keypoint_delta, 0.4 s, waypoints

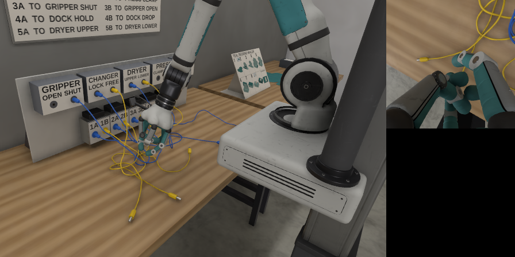R -115 453 733, -35 91 -24, 88 40 24, 32, tips 0 28 99, 16 -5 147, 16 22 108, -10 13 147, 15 4 119. Base. Camera 593, 4 45 89, 100 -9 0

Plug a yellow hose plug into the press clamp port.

R473553440561494433539491461t500499501i500500500m500500500r500500500l501501498
